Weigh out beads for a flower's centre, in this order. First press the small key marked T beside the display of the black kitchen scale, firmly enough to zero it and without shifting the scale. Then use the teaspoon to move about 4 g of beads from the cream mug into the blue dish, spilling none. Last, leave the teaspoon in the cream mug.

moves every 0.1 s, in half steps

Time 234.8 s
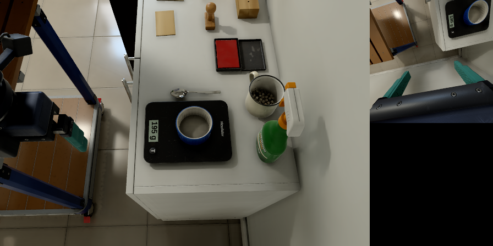C567 R445603283500600500600500503110e340481308

R500500500500500500460
R505506502500496500460
R514516508500492500460
R529532517500482500500
R543550526500474500460
R559566535500464500460
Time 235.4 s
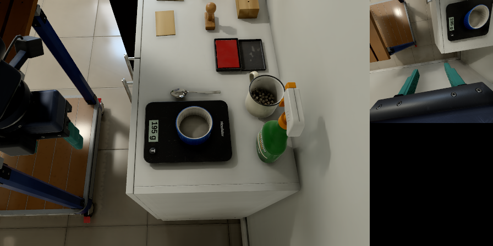C567 R448606285500600500600500509063e345483307

R569580542500456500460
R579588548500452500465
R581594549500450500500
R583594550501448498500
R583594550501448498500
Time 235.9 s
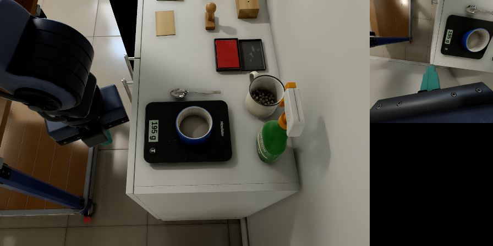C567 R464625294499600500591501542000e363493304

R579588548501450498500
R571582542500456500500
R556566536500464500500
R543550526500474500500
R528532517501484498500
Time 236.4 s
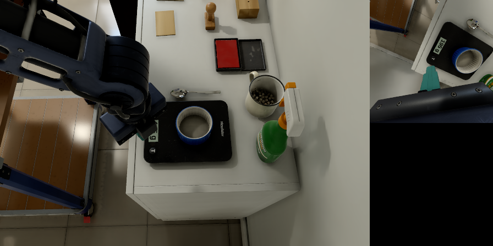C567 R478640302499600500574501567000e379505302

R516520509
R505512502501496498500
R502506501
hold
R500502500
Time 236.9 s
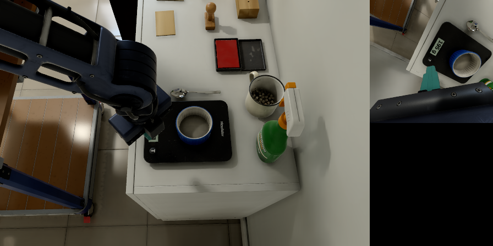C567 R480643304500600500572500570000e382507301

hold
hold
hold
R499514497
R499530497
R498556495
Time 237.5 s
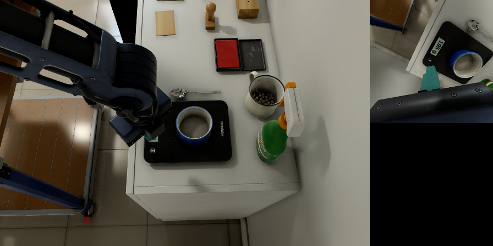C567 R480645303500600500572500570000e382508301

R499574493
R499586493
R499582493
R498566495
R500548496
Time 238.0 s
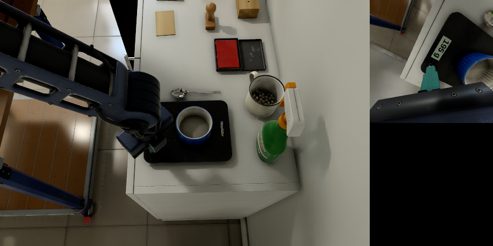C567 R480660302500600500572500570000e389515300

R499534497
R500526500
R500516500
hold
hold
R500490500
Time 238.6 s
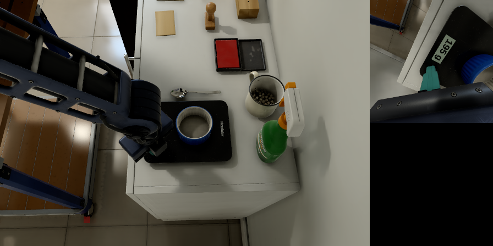C567 R479665302500600500572500569000e392517299

R499474502500500500524
R499448506501496503500
R497432516503490503500
R497442547510474513500
R498462578516456523500
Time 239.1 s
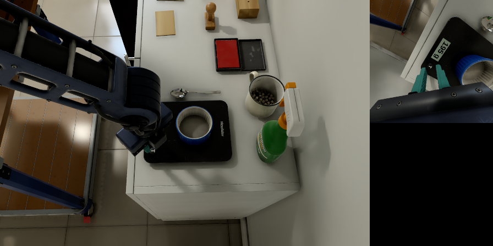C567 R479656304498600502568500573024e388513299

R511482603521442531500
R528490615522436534500
R547494615519436537500
R564494612515438535500
R580496606511442535500
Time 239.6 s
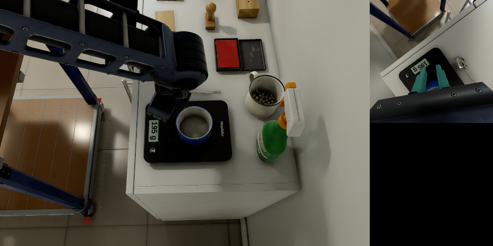C567 R485653326472596509532501595024e400527300

R588496596508446532500
R589498586505454528500
R582498572502460525500
R566500553501470518500
R548500539499480513500
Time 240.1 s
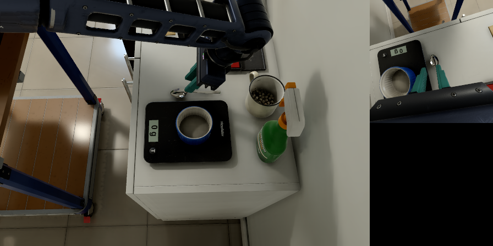C567 R502653343453588500500500600024e417554314

R528502521499488506500
R511506509
hold
hold
R500502500
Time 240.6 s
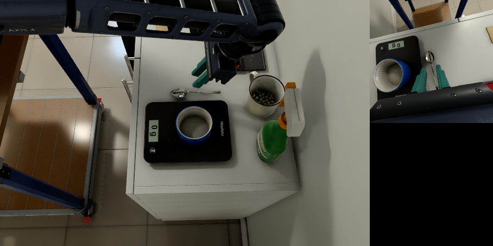C567 R506653345450587497495500600024e420561318

hold
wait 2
R503512499
R507526499
R513546499500498500500
R518558499
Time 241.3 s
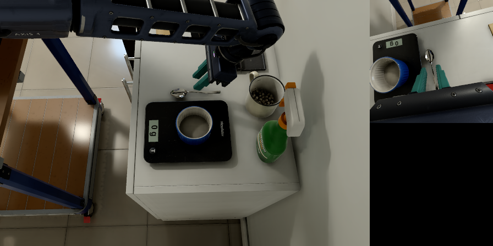C567 R506657345450587497494500600024e421564318

R518558499
R513552499500498500500
R509540500
R504532500
R502520501
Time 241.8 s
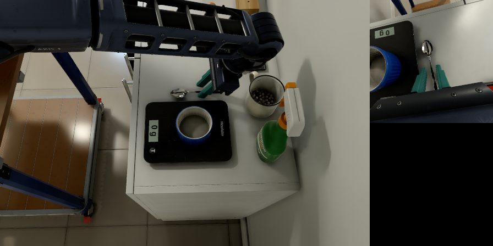C567 R509666345450587497493500600024e424573320

hold
hold
R500500500500500500476
hold
hold
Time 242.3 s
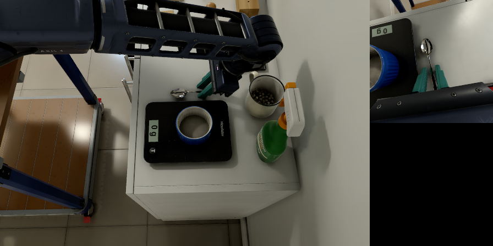C567 R509668345450587497493500600010e424574320

hold
hold
hold
R499486502
R498474504500496500500
R500468511500482500500
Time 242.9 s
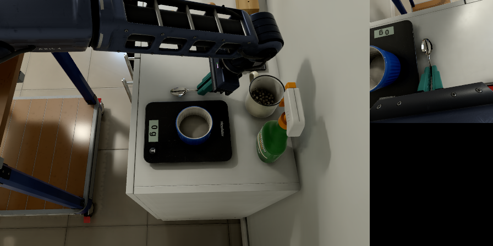C567 R509666345450587496492500600006e424573320

R500472520500464500500
R500476529499444502500
R498478534499428502500
R496482538500420500500
R493484541500414500500
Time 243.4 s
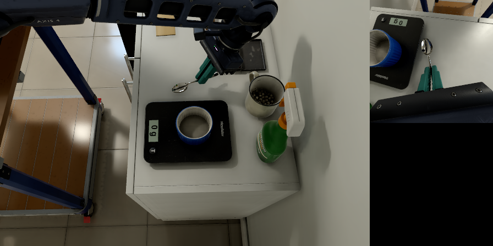C567 R509661351456587476451500587006e423569328

R490488537498414499500
R486492537498412499500
R484494532498414499500
R482496531500414500500
R480498526500414500500
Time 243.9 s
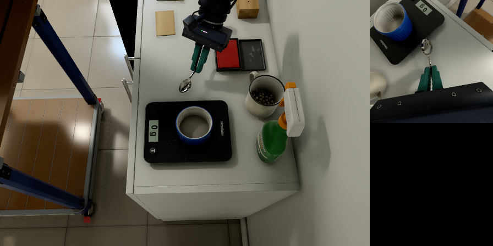C567 R506660358476586456413500549006e418557335

R479498523500412500500
R478498519500412500500e465424489
R476498515500414500500e465426480
R475500511500414500500
R475500506500414500500
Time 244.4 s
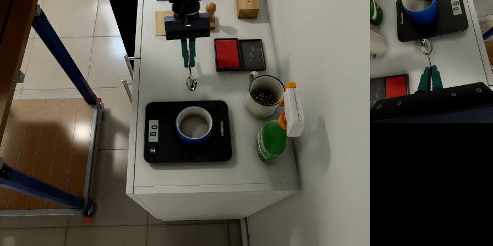C567 R501660361508586450401500484006e411541333

R477500503500414500500
R478502501500414500500
R480508496500414500500
R482514492502414501500
R484518491502418501500
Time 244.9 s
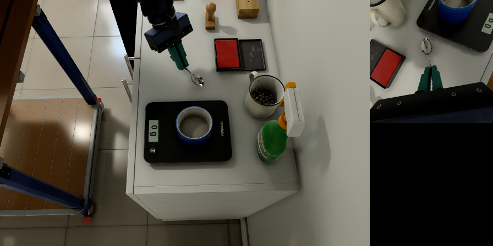C567 R497662361535586464428500430006e403529326

R487520490502424501500
R491520491500438500500
R492522492500452500500
R496522494500470500500
R497524497
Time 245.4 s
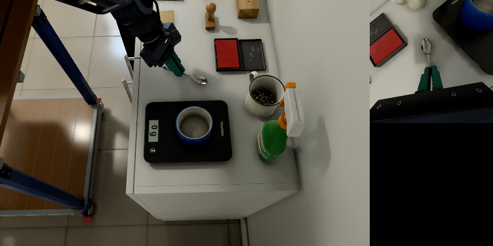C567 R496666359546587479459500409006e401525318

R500518500
R500510500500498500500
hold
hold
R500500500500500500516
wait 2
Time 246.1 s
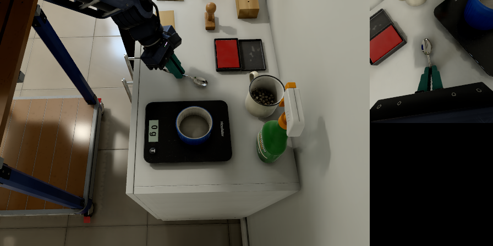C567 R496668359546587480460500408006e401526318

hold
hold
hold
hold
R500498500497500492500
R498496499494500484500
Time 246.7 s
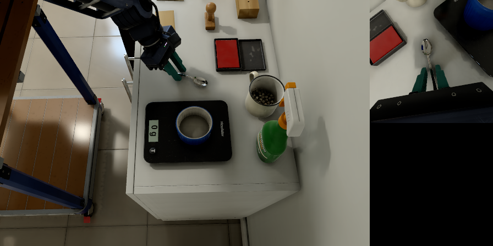C567 R496668359547586479460500408022e401526318

R497492501487500470500
R496492500481500459500e492492562
R497492503477500448500
R497494503475500443500
R498494504476500441500
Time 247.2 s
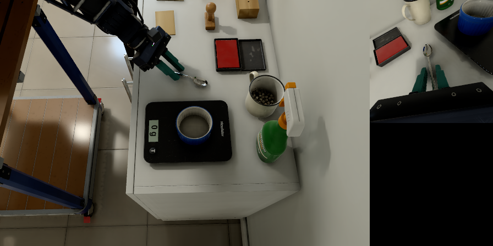C567 R495667359567567470460499409022e400525330

R498494505477498444500
R498494505481498454500
R497496503486500467500
R499496502492500479500
hold
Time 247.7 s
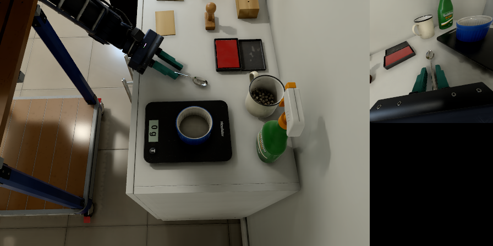C567 R495666360584541463460500408022e404532339

hold
hold
hold
R499504497
R499506497500500500478
R499506497
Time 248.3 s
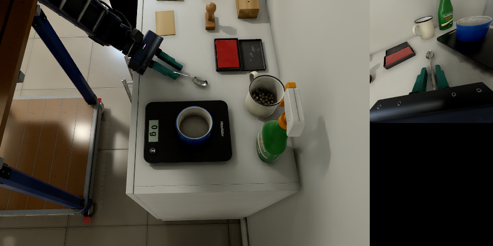C567 R495667360585539463460500408022e405533339

hold
hold
hold
hold
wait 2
R500486500
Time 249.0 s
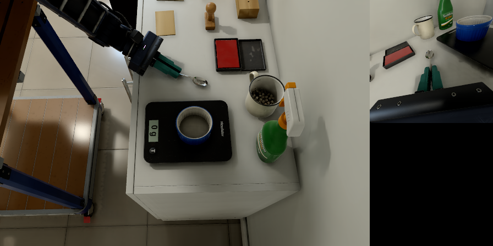C567 R495667359585539463460500408006e405533339

R500468500501500503500
R508442497501500507500
R517424492505500513500
R533416486509500524500
R544414480514500533500
